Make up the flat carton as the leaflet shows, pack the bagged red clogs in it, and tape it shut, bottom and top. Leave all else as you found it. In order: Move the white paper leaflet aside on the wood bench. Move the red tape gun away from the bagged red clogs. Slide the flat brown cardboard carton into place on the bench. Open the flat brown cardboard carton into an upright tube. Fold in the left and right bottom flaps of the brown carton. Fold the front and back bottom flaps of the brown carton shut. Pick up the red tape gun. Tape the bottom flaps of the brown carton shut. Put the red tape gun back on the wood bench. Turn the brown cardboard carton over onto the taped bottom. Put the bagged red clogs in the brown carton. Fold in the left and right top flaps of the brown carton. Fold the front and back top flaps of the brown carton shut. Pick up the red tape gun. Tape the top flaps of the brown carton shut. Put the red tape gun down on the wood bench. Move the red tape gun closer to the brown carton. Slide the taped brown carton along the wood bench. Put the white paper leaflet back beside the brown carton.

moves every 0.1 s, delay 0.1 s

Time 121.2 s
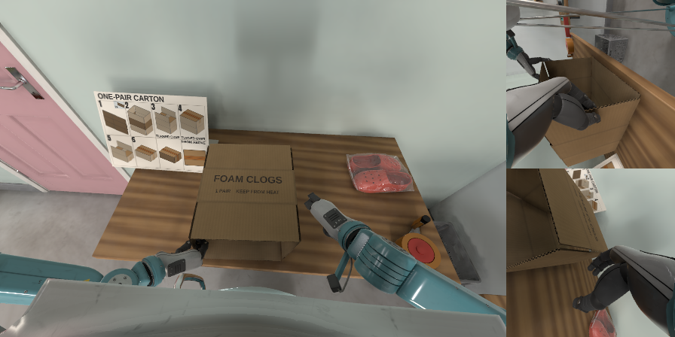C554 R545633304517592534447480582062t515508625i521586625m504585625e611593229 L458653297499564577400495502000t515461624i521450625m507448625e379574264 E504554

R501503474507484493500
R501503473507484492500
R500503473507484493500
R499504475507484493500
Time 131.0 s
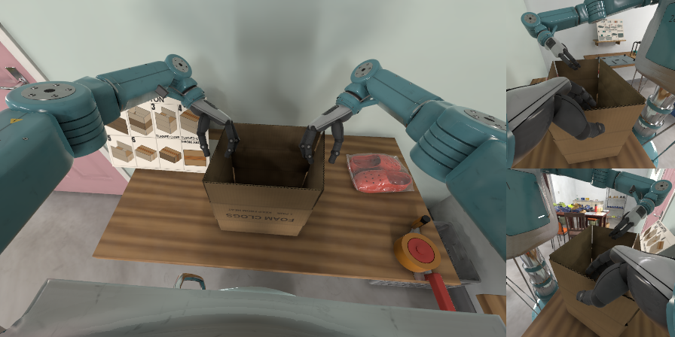C554 R545607336499577436400500501040t515520625i521576626m505574625e575557301 L477606341499576436400500501040t515481624i522426626m505426625e429553312 E504554

hold
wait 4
R500495500506500500500 L500495500506500500500
R500489499512500500500 L499489499512500500500
R501484497515500500500 L499485497515499500500
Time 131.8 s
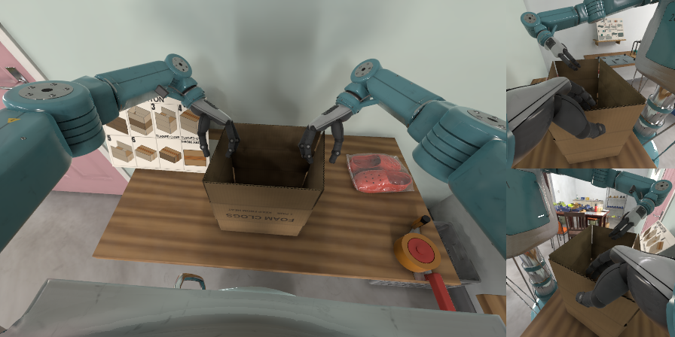C554 R544606336499579438400500501041t515519624i521575625m504575625e579557300 L477606341499578438400500502042t515482625i521425626m504425625e427552311 E504554

R500483497517501500500 L500484497516499500500
R501483499516505499500 L498484499515496500500
R505485501513511499500 L495485501513492501500
R507487502508515498500e530491483 L493488502509487502500
